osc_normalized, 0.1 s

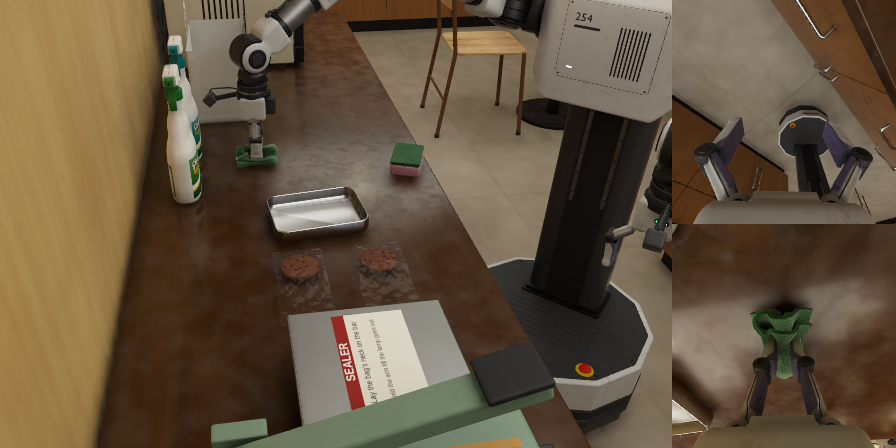R 622 -578 887, 0 0 -100, -79 -62 0, 15. L 679 248 958, 0 0 -100, 0 -100 0, 96. Camera 1554 307 1556, -67 -48 -56, -59 81 1

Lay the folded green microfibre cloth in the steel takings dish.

[-0.001, 0.002, 0.022, 0.000, 0.000, 0.000, 0.85, 0.000, 0.000, 0.000, 0.000, 0.000, 0.000, -1.00]
